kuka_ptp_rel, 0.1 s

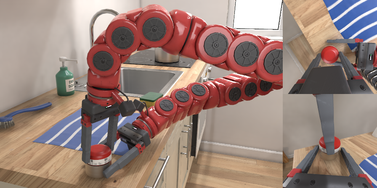R joints -28 24 -6 3 52 -8 120, 706 416 18, 47 83 -31, 87 -50 0, 75. L joints 45 34 -12 2 12 -34 -41, 701 418 56, 16 -7 -98, -40 -92 0, 61. Torso joints 614. Camera 427 922 380, 30 -90 -31, -95 -32 0

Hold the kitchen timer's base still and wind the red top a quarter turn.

R: PTP_REL {A1 -0.02, A2 0.01, A3 0.01, A4 -0.01, A5 0.05, A6 0.00, A7 -0.05}
R: GRIP(73.2)
L: GRIP(72.7)
